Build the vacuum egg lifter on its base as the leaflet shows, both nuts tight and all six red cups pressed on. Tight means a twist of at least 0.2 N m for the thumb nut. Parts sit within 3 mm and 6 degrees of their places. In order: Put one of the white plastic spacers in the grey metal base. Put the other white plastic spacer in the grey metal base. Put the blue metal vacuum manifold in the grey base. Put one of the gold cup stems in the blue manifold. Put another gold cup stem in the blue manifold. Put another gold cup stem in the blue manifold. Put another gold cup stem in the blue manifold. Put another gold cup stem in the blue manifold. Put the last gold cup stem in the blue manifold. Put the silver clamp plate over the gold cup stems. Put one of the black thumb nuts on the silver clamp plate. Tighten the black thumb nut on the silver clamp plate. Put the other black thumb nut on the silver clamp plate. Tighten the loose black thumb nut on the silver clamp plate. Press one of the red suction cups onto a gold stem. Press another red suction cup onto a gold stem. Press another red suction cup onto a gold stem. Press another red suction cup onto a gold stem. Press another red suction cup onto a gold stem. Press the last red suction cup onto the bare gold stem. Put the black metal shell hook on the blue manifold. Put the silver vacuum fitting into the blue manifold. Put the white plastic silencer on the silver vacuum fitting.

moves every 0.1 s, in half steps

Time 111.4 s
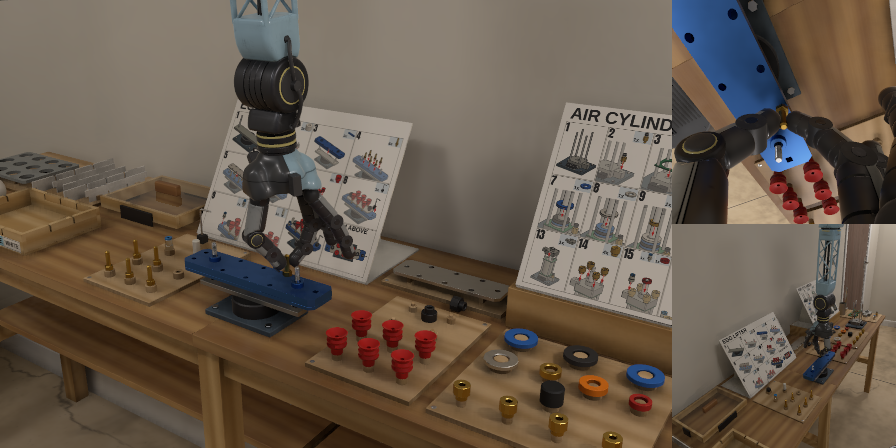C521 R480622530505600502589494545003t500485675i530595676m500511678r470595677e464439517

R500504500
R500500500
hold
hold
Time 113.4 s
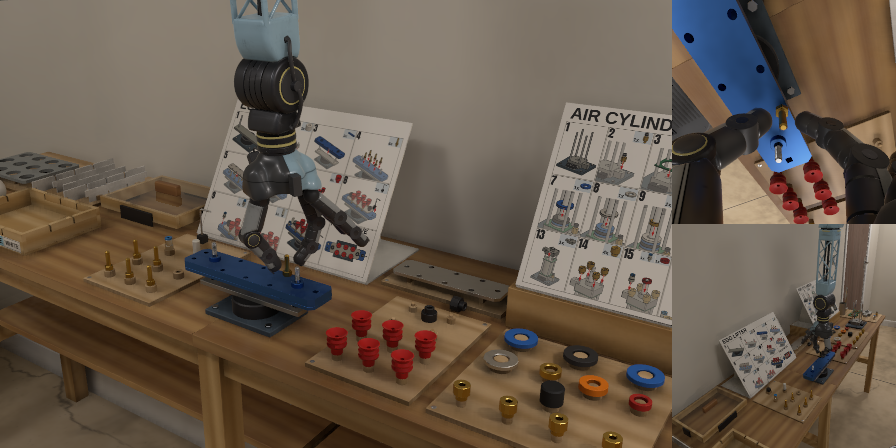C521 R480622531505600502589494545022t500476676i530621660m500521678r470621660e464439517

Rr500505496
Ri500502498
hold
Ri500501499
R500498500
R499494499
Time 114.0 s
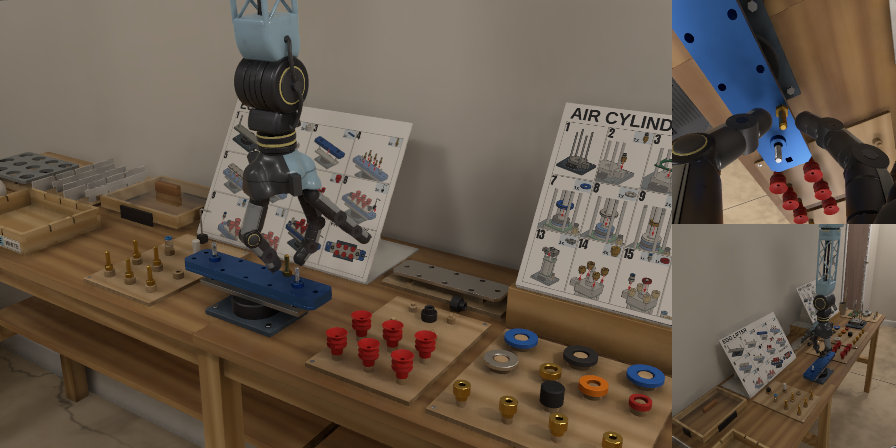C521 R480622531505600502589494545022t500476676i530624657m500521678r470624658e464439517

R499488499
R500478497
R500470497
R497462500
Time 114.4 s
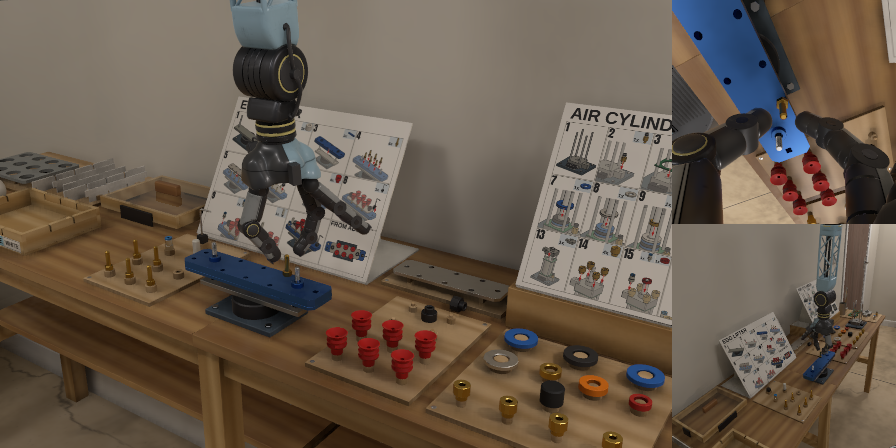C521 R480617530505600502589494545022t500476676i530624657m500521678r470624658e463435516

R491460505500498500500
R481466515500488500500
R471478524499478501500
R458490534497472500500
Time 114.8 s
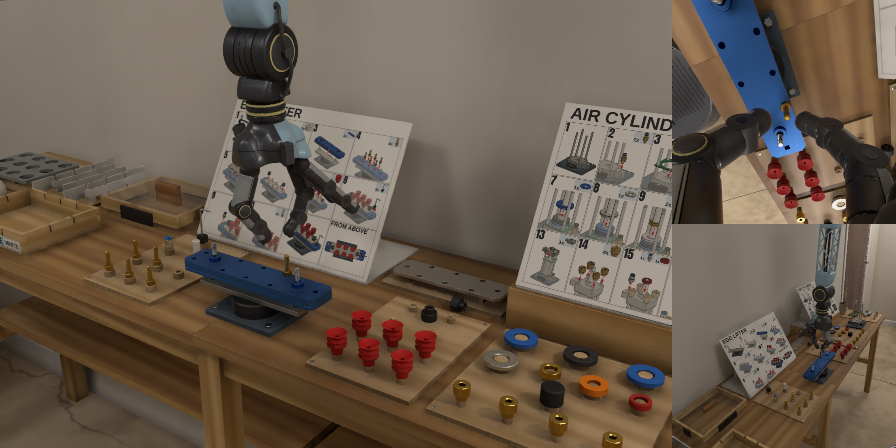C521 R475611534505600503583494555022t500476676i530624657m500521678r470624658e459428516

R448496541497468500500
R443498539499464501500
R445498538499464501500
R446500536499466501500
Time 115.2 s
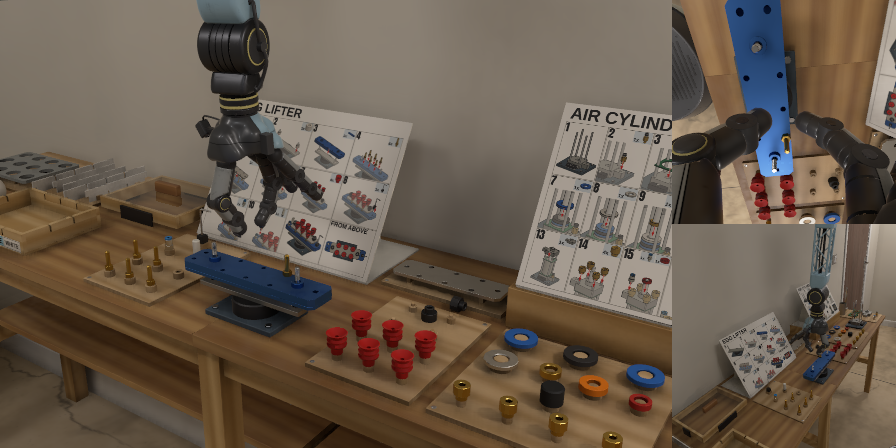C521 R463610542504600503566496575022t500476676i530624657m500521678r470624658e450428522

R443500539499466501500
R443500539499466501500
R443500539499464501500
R445500538499464501500
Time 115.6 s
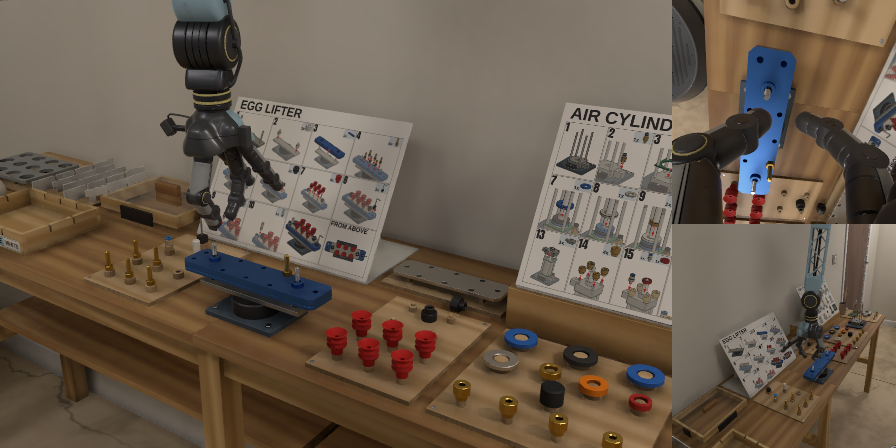C521 R451611551502600502545497589022t500476676i530624657m500521678r470624658e441428526

R445500538499466501500
R443500539499466501500
R443500539499466501500
R443500539499466501500
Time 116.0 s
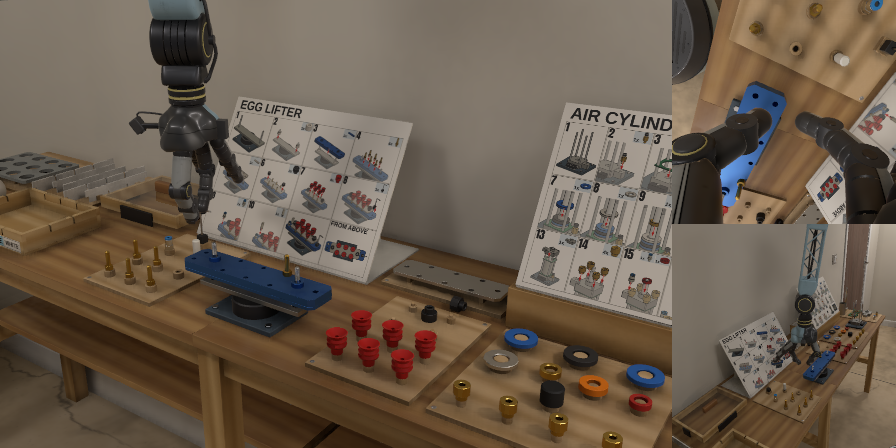C521 R439611559501600501521499598022t500476676i530624657m500521678r470624658e433429530

R443502539499466501500
R442504538499468501500
R442508538499472501500
R442516535500484500500
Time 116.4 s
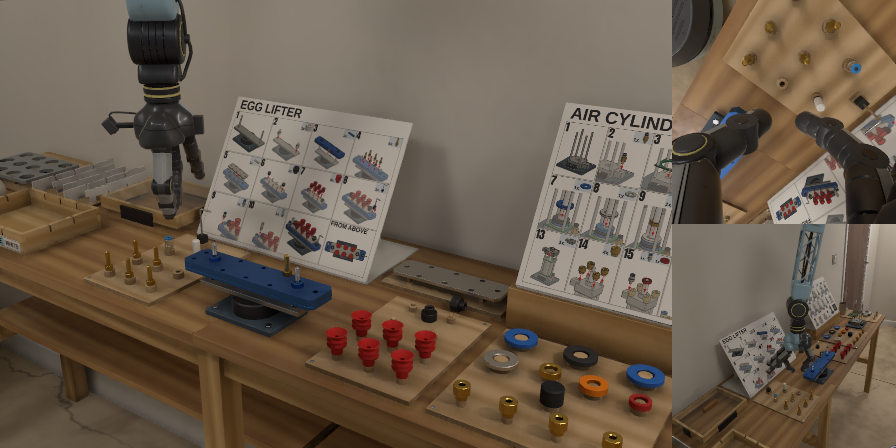C521 R427612567500600500498500600022t500476676i530624657m500521678r470624658e426431533

R442522538
R442524540500500500500
R443526539
R445528538
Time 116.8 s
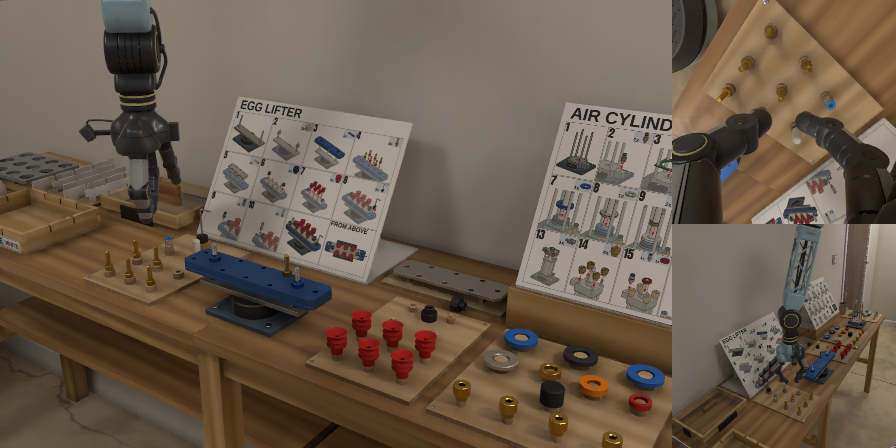C521 R414617575500600500498500600022t500476676i530624657m500521678r470624658e416438538

R448530535
R458536528
R471544519
R487548509
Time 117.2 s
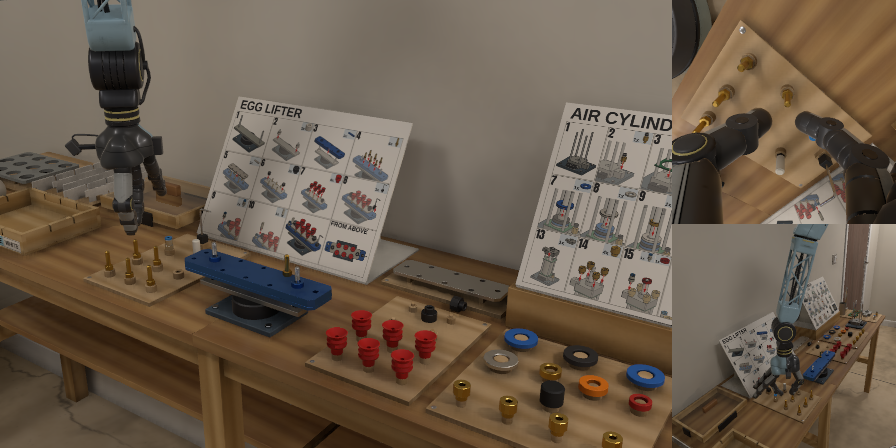C521 R406626581500600499498501600022t500476676i530624657m500521678r470624658e409447541

R494548503
R499542501
R500534500
R501522501
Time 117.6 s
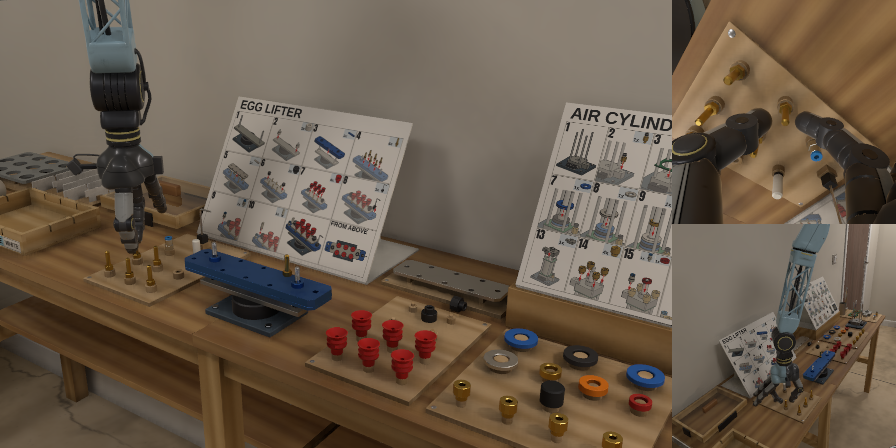C521 R406634581500600499498501600022t500476676i530624657m500521678r470624658e408456542

R501514501
hold
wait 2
Rm500499500
Rt500503500m500496500
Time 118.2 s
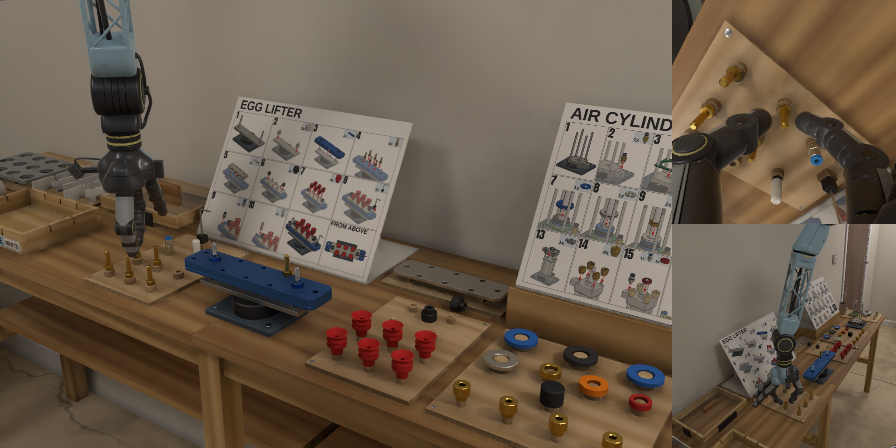C521 R406636581500600500498500600022t500476676i530624657m500521678r470624658e408458542

R501500501t500502500m500497499
Rt500505499i500496504m500492498r500498502
Rt500502500i500501500m500499500r500501499
Ri500501500m500498500r500501499
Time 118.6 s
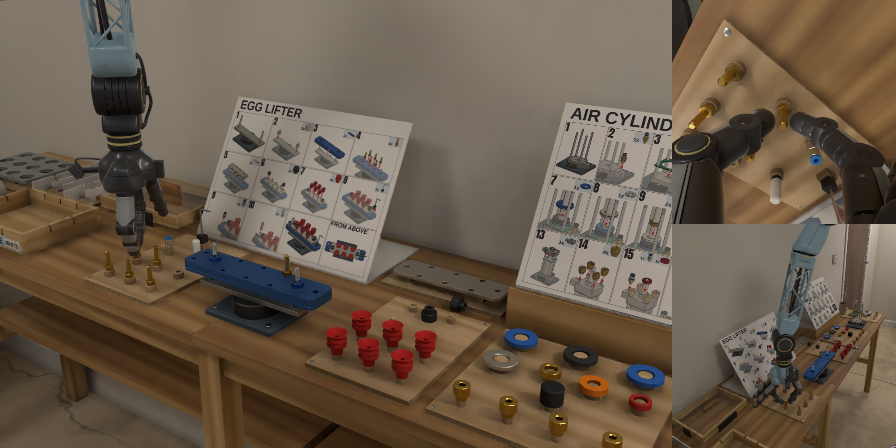C521 R406636582500600500498500600012t500480675i530623658m500515677r470623659e408458542

Rt500504499i500498501m500495498r500499501
Rt500502501i500500499m500498501r500501498
Rt500504500m500498501
Rt500504501m500498502
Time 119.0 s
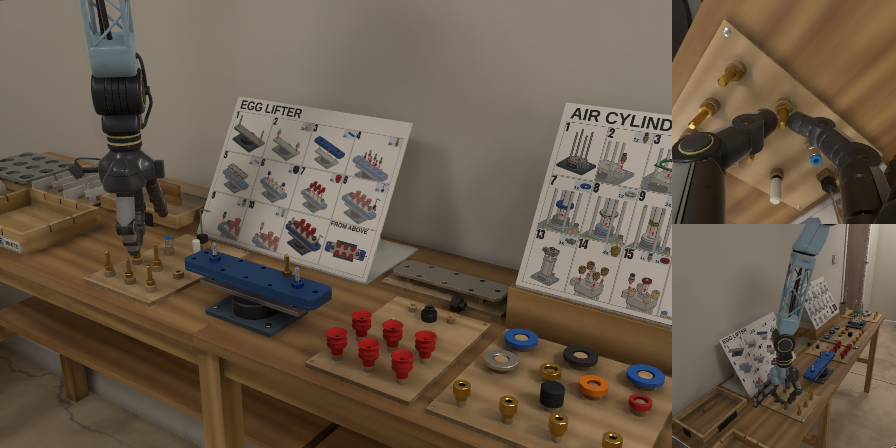C521 R406636582500600500498500600008t500482676i530623658m500514678r470621661e408458542

Rt500505500m500496500
Rt500501500i500501500m500499500
Rt500502498i500500501m500495497r500504496
Rt500505497i500496504m500490495r500501499
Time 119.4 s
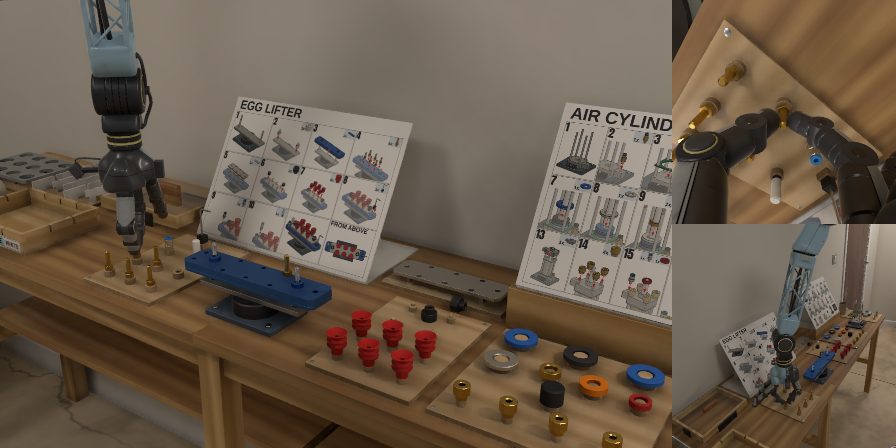C521 R406636582500600500498500600005t500484676i530625656m500513679r470619662e408458542

Rt500507497i500493506m500488495r500497502
Ri500493506r500495504
Ri500492506r500495504
Ri500492506r500497502
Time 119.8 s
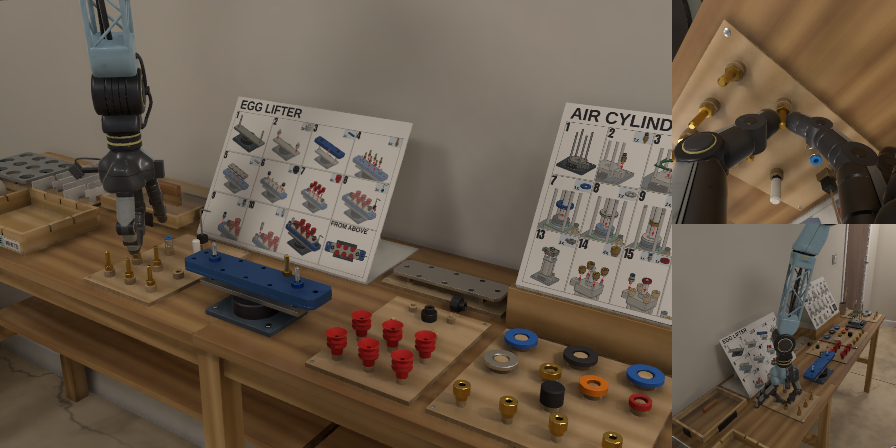C521 R406636582500600500498500600003t500485675i530617663m500511678r470611668e408458542

Ri500492506r500498501
Ri500492505r500498501
R501496499i500492505r500496502
R501492499i500493504r500495503
